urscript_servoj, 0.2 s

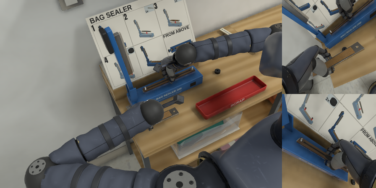R joints 85 21 -89 97 49 -81 78, 582 -14 72, 0 0 -100, 100 1 0, 18, tips 15 30 124, 23 63 125, 6 63 125, -10 40 62, -21 39 56. L joints 80 55 -87 141 45 -88 86, 423 165 73, 0 0 -100, -100 -2 0, 27, tips 15 -24 124, 24 -66 125, 6 -67 125, -10 -43 58, -21 -42 52. Torso joints 580. Base. Camera -74 310 810, 64 -19 -74, -41 -90 -12
servoj([1.4756, 0.3730, -1.5532, 1.6975, 0.8532, -1.4119, 1.3697]) # right
rq_move(208) # right
set_thumb([0.015, 0.030, 0.124]) # right
set_index([0.023, 0.063, 0.125]) # right
set_middle([0.006, 0.063, 0.125]) # right
set_ring([-0.010, 0.040, 0.062]) # right
set_little([-0.021, 0.039, 0.056]) # right
servoj([1.3936, 0.9650, -1.5202, 2.4522, 0.7893, -1.5420, 1.5031]) # left
rq_move(183) # left
set_thumb([0.015, -0.024, 0.124]) # left
set_index([0.024, -0.066, 0.125]) # left
set_middle([0.006, -0.067, 0.125]) # left
set_ring([-0.010, -0.043, 0.058]) # left
set_little([-0.021, -0.042, 0.052]) # left
set_torso([0.580])
set_base([0.000, 0.000, 0.0000])

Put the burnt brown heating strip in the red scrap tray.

rq_move(247) # right
set_thumb([0.016, 0.040, 0.121]) # right
set_index([0.023, 0.059, 0.124]) # right
set_middle([0.006, 0.058, 0.123]) # right
set_ring([-0.010, 0.040, 0.059]) # right
set_little([-0.021, 0.039, 0.054]) # right
rq_move(223) # left
set_thumb([0.016, -0.031, 0.123]) # left
set_index([0.023, -0.062, 0.124]) # left
set_middle([0.006, -0.063, 0.124]) # left
set_little([-0.021, -0.041, 0.052]) # left
set_base([0.000, 0.000, -0.0003])
